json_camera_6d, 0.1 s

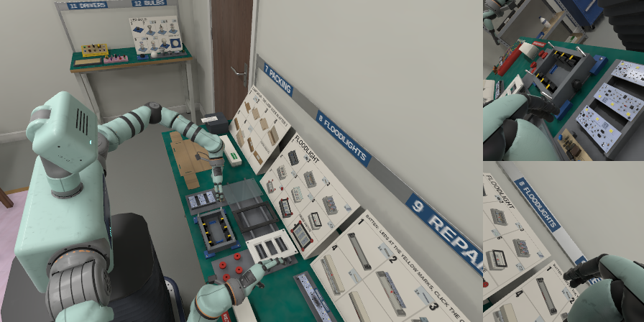R 86 325 762, 68 30 66, 55 -81 -19, 81, tips 13 -10 103, 18 89 104, 3 90 105. L -109 128 1170, -3 75 66, -26 -65 72, 81, tips 13 17 100, 18 -96 100, 3 -97 101. Base. Camera 920, 4 -74 -67
{"right": {"position": [0.086, 0.325, 0.762], "rotation": [-0.479, -0.498, 0.722, 0.550, -0.812, -0.195], "gripper": 0.081, "thumb": [0.013, -0.010, 0.103], "index": [0.018, 0.089, 0.104], "middle": [0.003, 0.090, 0.105]}, "left": {"position": [-0.109, 0.128, 1.170], "rotation": [-0.966, 0.144, -0.214, -0.255, -0.647, 0.719], "gripper": 0.081, "thumb": [0.013, 0.017, 0.100], "index": [0.018, -0.096, 0.100], "middle": [0.003, -0.097, 0.101]}, "base": [0.000, 0.000, 0.000]}

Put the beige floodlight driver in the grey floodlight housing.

{"right": {"position": [0.086, 0.325, 0.762], "rotation": [-0.480, -0.499, 0.722, 0.550, -0.812, -0.195], "gripper": 0.081, "thumb": [0.013, -0.010, 0.103], "index": [0.018, 0.089, 0.104], "middle": [0.003, 0.089, 0.105]}, "left": {"position": [-0.107, 0.142, 1.182], "rotation": [-0.960, 0.162, -0.230, -0.280, -0.643, 0.713], "gripper": 0.081, "thumb": [0.013, 0.017, 0.099], "index": [0.018, -0.095, 0.101], "middle": [0.003, -0.096, 0.102]}, "base": [0.000, 0.000, 0.000]}
